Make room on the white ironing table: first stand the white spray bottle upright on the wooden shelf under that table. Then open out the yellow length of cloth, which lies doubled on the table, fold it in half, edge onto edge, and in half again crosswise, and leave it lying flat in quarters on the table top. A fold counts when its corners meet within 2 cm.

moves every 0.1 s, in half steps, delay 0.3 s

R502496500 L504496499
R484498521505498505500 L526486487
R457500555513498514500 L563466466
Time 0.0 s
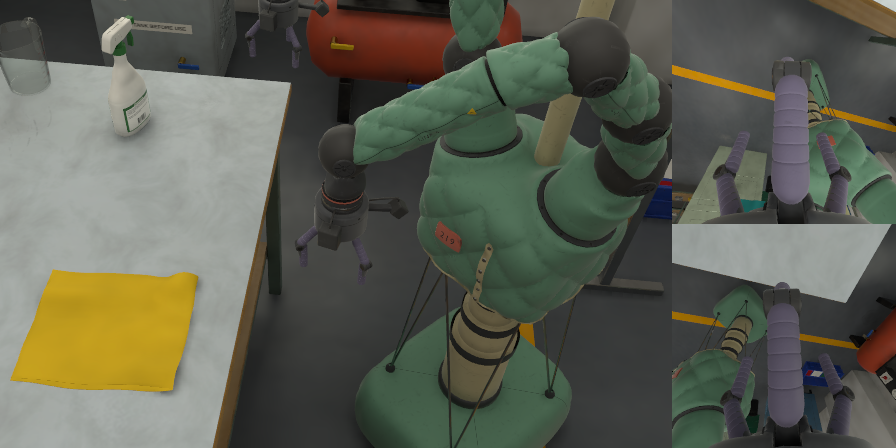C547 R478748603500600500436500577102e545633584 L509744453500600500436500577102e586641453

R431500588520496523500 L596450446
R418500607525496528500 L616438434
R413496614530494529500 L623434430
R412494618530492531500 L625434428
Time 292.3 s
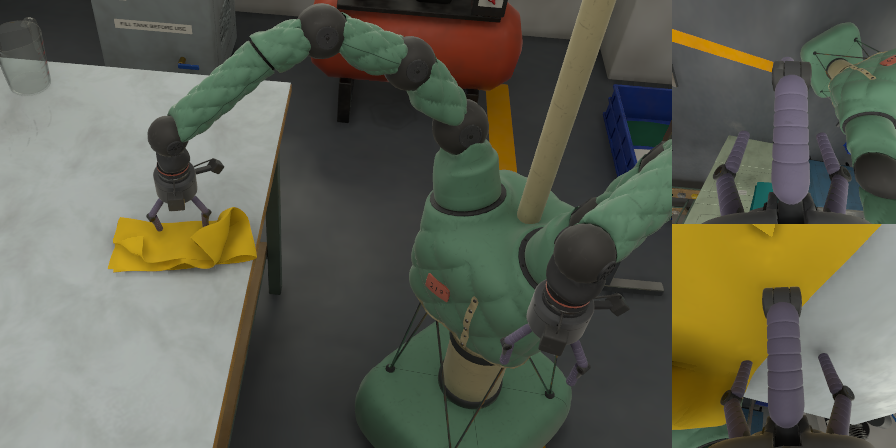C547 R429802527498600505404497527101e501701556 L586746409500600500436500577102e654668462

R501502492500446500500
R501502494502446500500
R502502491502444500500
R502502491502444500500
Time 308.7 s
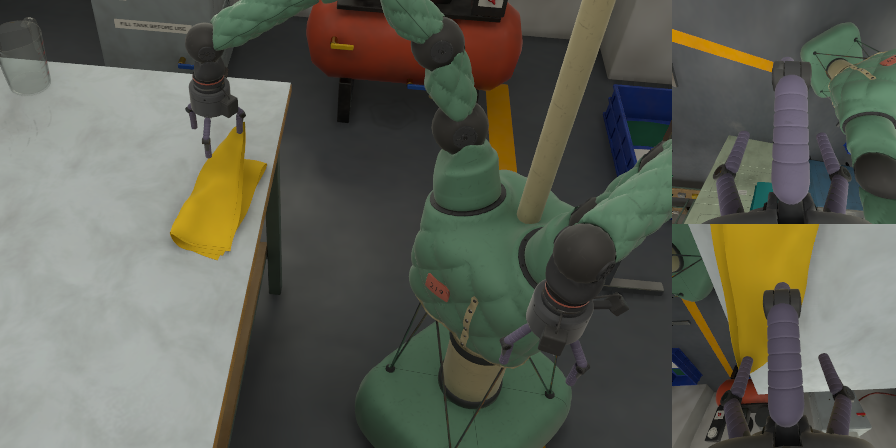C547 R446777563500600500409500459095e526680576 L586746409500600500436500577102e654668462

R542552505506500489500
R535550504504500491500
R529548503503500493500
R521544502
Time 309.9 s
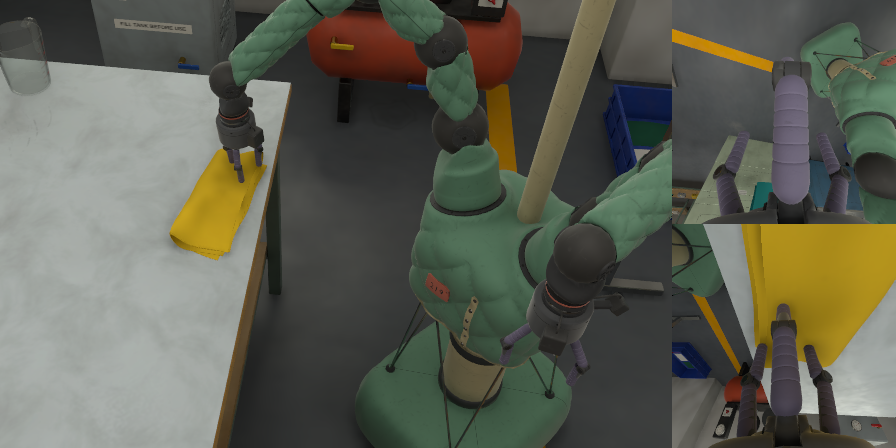C547 R459798564508600504409508459057e523684576 L586746409500600500436500577102e654668462

hold
R502490500
R502480500
R502470500
R502464502
R502462502
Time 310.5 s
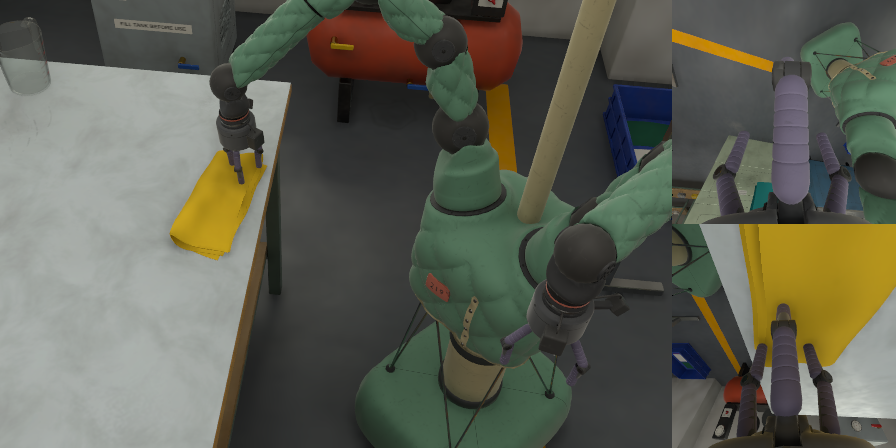C547 R459798564508600504409508459057e523684576 L586746409500600500436500577102e654668462

R502462500
R502472500
hold
hold
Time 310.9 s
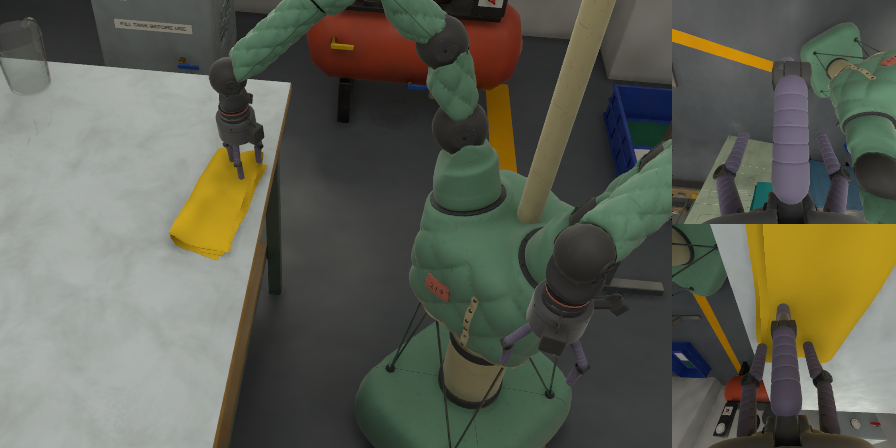C547 R459793564507600504409508459057e525682577 L586746409500600500436500577102e654668462

hold
hold
R492468491500496500503
R480444479500492502513
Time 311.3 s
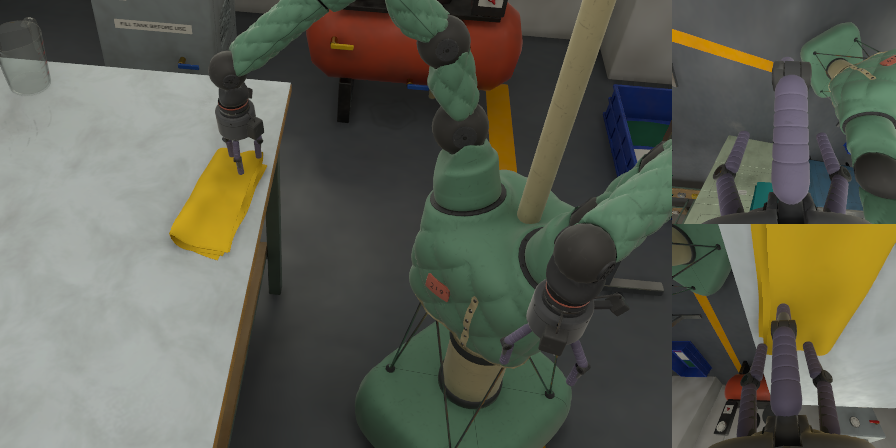C547 R459791564508600504409508459057e526681577 L586746409500600500436500577102e654668462

R453442454499486506500
R430462430499480508524
R412484410498476509500
R405494402498472509520
R402496400498472511500
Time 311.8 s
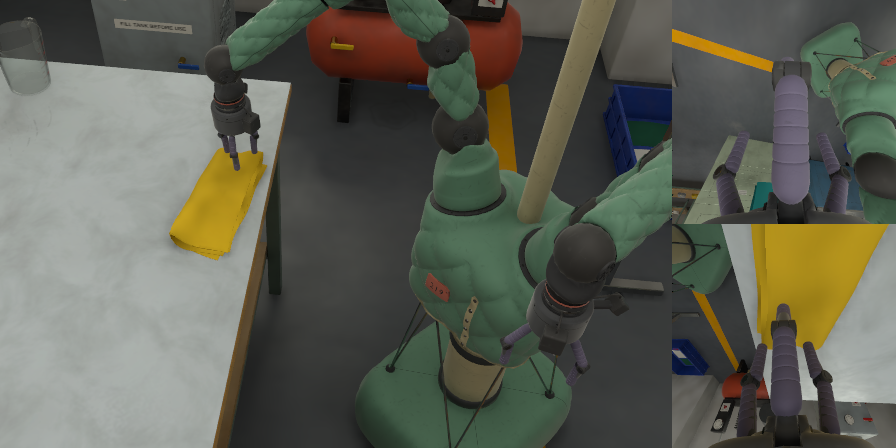C547 R454784559505600504412506454071e525681575 L586746409500600500436500577102e654668462

R402496400498472513514
R402498400496472513500
R407498405496472511500
R432498429498480509500
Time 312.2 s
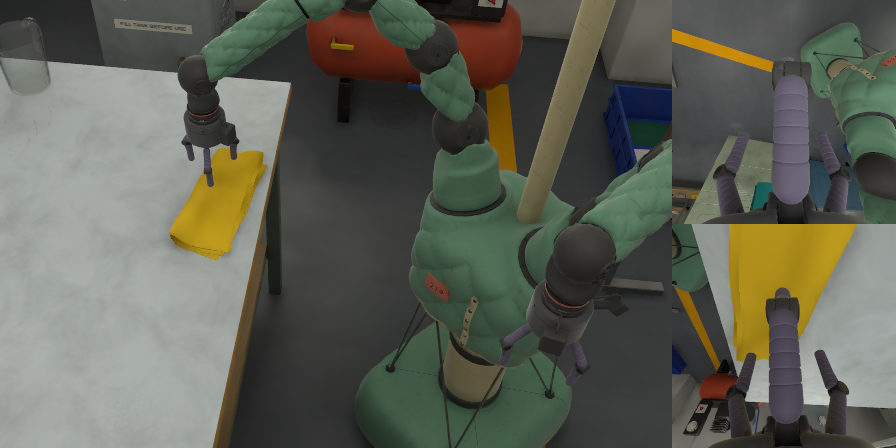C547 R438783544500600503419502441098e514687567 L586746409500600500436500577102e654668462

hold
R485496484
hold
hold
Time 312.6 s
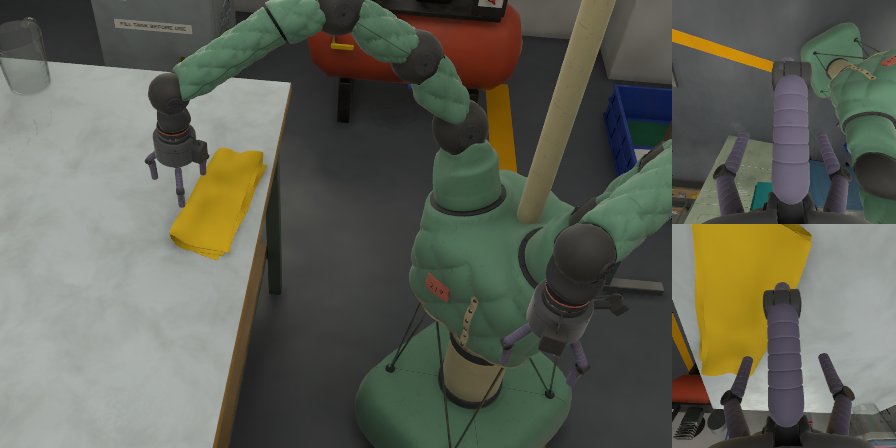C547 R427784532496600502426499432102e506694560 L586746409500600500436500577102e654668462

hold
hold
hold
R505520505
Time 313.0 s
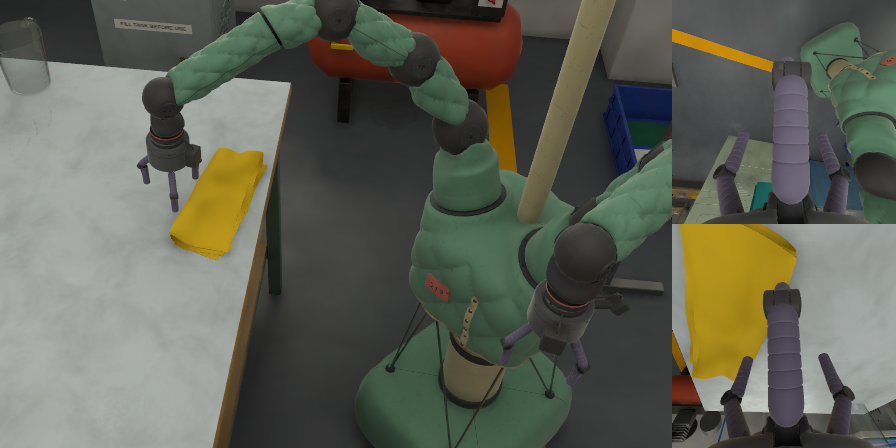C547 R426784530495600502427498432102e506694559 L586746409500600500436500577102e654668462

R508544509
R508560511
R506560509
R501548508
R497538505
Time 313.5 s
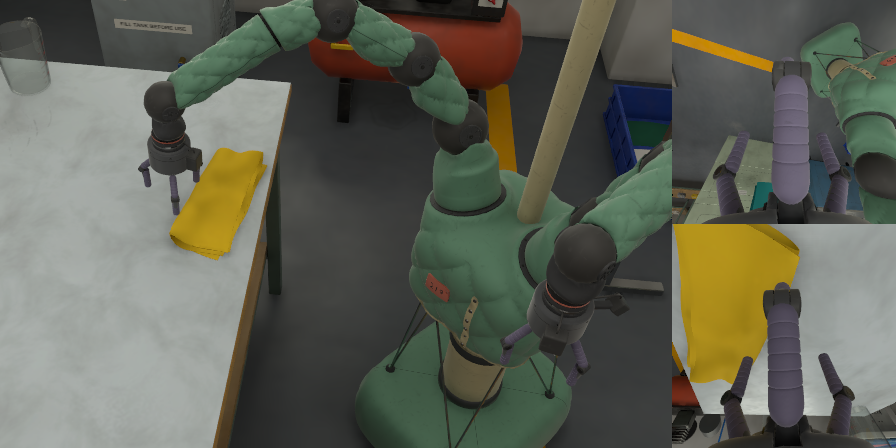C547 R426789531495600502427498432102e505695560 L586746409500600500436500577102e654668462

R491528504
R489522504
R487518505
R487516505
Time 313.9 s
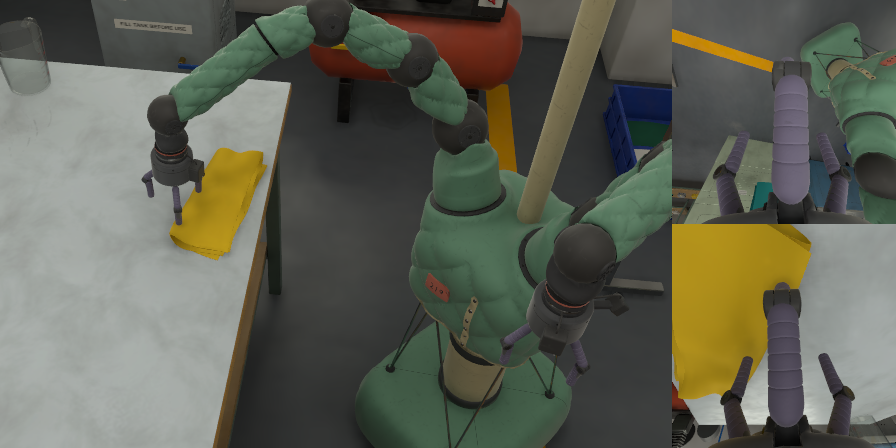C547 R426796532495600502427498432102e503698560 L586746409500600500436500577102e654668462

R486518503
R488516502
R492510501
hold
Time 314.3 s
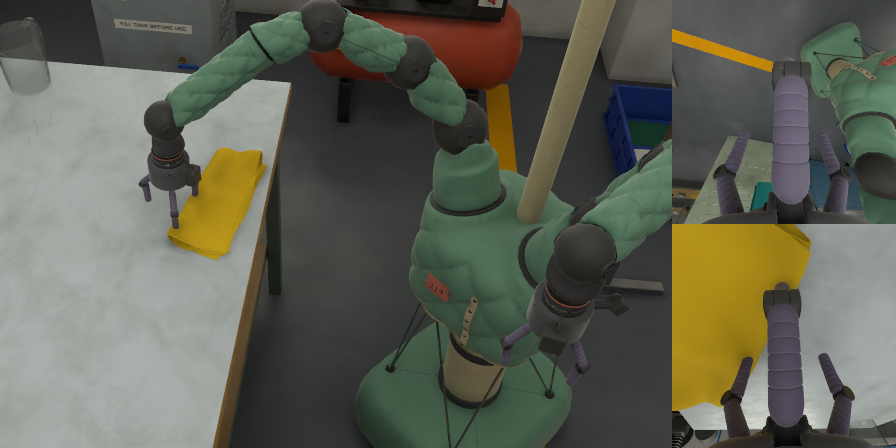C547 R423800533495600502427498432102e501701559 L586746409500600500436500577102e654668462

hold
hold
hold
R502484502
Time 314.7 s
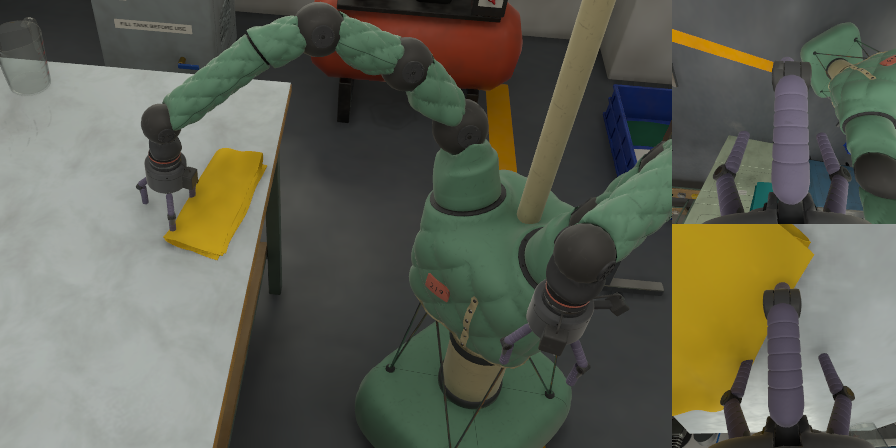C547 R422801533495600501427497432102e500702559 L586746409500600500436500577102e654668462

R503472504
R509466517
R518468531
R529478549
R535488559
R529504548
